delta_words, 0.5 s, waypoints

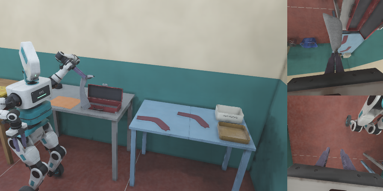R -801 955 1167, 0 100 0, 31 0 95, 46. L -483 602 1710, 76 65 -3, 4 0 100, 4. Base. Camera 1895, 2 40 91, 100 -5 0

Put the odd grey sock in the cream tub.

R right 0 tipaway 0 L right 0 open 2 B535500501
